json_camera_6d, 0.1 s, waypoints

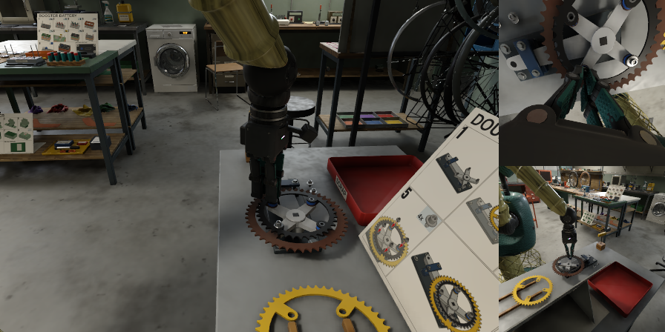R 33 46 633, 0 87 49, -45 44 -78, 9. Base. Camera 1312, 0 -87 -48
{"arm": {"position": [0.033, 0.046, 0.633], "rotation": [0.895, 0.218, -0.389, -0.446, 0.438, -0.781], "gripper": 0.009}, "base": [0.000, 0.000, 0.000]}

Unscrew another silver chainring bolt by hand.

{"arm": {"position": [0.033, 0.050, 0.626], "rotation": [0.998, -0.029, 0.050, 0.058, 0.484, -0.873], "gripper": 0.006}, "base": [0.000, 0.000, 0.000]}
